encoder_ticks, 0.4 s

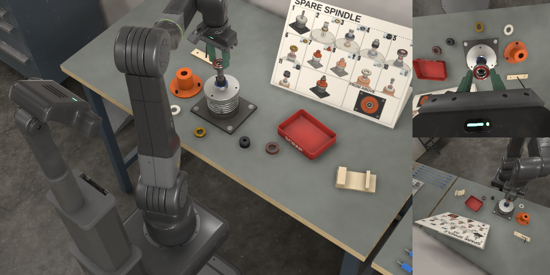R joints -26 17 85 0 79 26, 463 127 223, -1 0 -100, 0 100 0, 41. Torso joints 421. Base. Camera -405 -671 1349, 43 45 -78, 64 -77 -9
1750,2237,3013,2050,2944,2344,41,421,0,0,2048

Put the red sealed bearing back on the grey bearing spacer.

1750,2244,3020,2050,2930,2344,31,421,0,0,2048
